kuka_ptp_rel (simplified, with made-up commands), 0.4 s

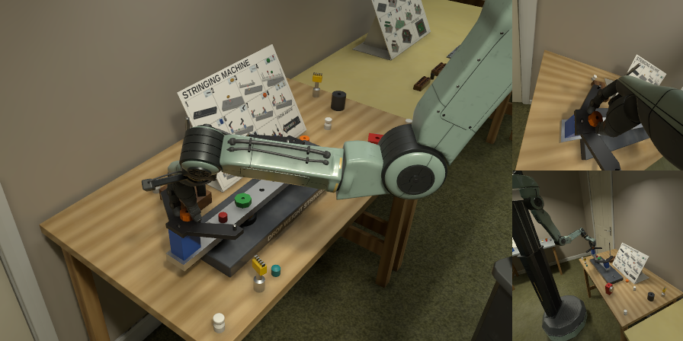R joints -67 16 81 -34 -82 68, 398 468 187, 0 0 -100, 100 -2 0, 1, tips 2 41 148, 38 68 150, 8 54 83, -13 51 75. Torso joints 839. Base. Camera -418 601 895, 76 -27 -59, -33 -94 1

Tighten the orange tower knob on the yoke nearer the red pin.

PTP_REL {A1 -0.04, A2 -0.04, A3 0.08, A4 -0.03, A5 -0.04, A6 0.02}
GRIP(0.0)
SET_thumb({thumb_x 5.9, thumb_y -3.6, thumb_z -1.0})
SET_index({index_x -4.6, index_y 3.9, index_z -0.4})
